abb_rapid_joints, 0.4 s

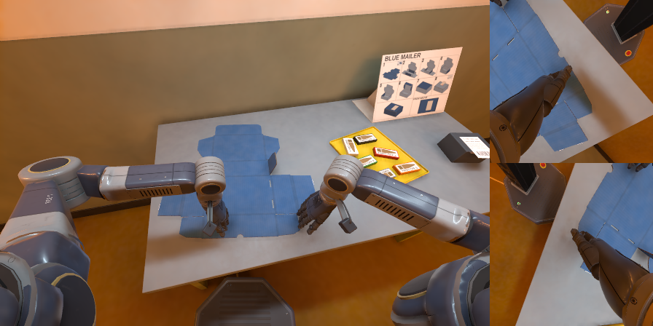R joints 65 66 -106 113 59 -90 -34, 330 -271 65, -4 -66 -75, 5 75 -66, 26, tips 55 104 74, 27 144 97, 4 146 110, -18 145 98, -40 121 88. L joints 32 69 -104 109 65 -93 -3, 318 142 73, -8 71 -70, -9 70 71, 27, tips 56 -104 74, 27 -140 101, 4 -151 105, -17 -145 97, -39 -119 90. Torso joints 601. Base. Head 0 53. Camera 103 0 655, 61 0 -79, 0 -100 0
T_ROB_R: MoveAbsJ [65.1,66.3,-105.7,113.4,59.3,-89.6,-33.8], vmax, fine, tool0;
T_ROB_R: g_MoveTo 26.1;
T_ROB_R: Set_thumb [55.4,104.0,74.5];
T_ROB_R: Set_index [26.5,143.7,96.7];
T_ROB_R: Set_middle [4.5,146.3,109.6];
T_ROB_R: Set_ring [-17.6,144.6,97.8];
T_ROB_R: Set_little [-39.5,120.8,88.0];
T_ROB_L: MoveAbsJ [32.0,68.9,-103.6,109.0,64.7,-93.1,-2.7], vmax, fine, tool0;
T_ROB_L: g_MoveTo 26.5;
T_ROB_L: Set_thumb [55.7,-103.8,74.4];
T_ROB_L: Set_index [26.6,-140.0,101.2];
T_ROB_L: Set_middle [4.2,-150.7,105.4];
T_ROB_L: Set_ring [-17.3,-145.0,97.3];
T_ROB_L: Set_little [-39.0,-118.6,90.4];
Set_torso [601.5];
Set_base [0.0,0.0,0.0];
Set_head [0.1,52.7];

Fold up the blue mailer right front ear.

T_ROB_R: MoveAbsJ [72.8,65.1,-106.8,111.3,63.7,-81.9,-43.5], vmax, fine, tool0;
T_ROB_R: g_MoveTo 31.2;
T_ROB_R: Set_thumb [55.4,104.4,74.6];
T_ROB_R: Set_index [26.5,143.3,97.0];
T_ROB_R: Set_middle [3.7,159.9,92.4];
T_ROB_R: Set_little [-40.1,123.0,85.1];
T_ROB_L: MoveAbsJ [29.6,68.8,-104.1,106.7,65.2,-94.4,-2.2], vmax, fine, tool0;
T_ROB_L: g_MoveTo 29.7;
T_ROB_L: Set_thumb [55.8,-103.9,74.4];
T_ROB_L: Set_index [26.6,-142.3,98.1];
T_ROB_L: Set_middle [3.1,-157.5,96.6];
T_ROB_L: Set_ring [-17.2,-145.1,97.1];
T_ROB_L: Set_little [-40.1,-123.0,85.0];
Set_torso [599.8];
Set_base [0.1,0.1,0.0];
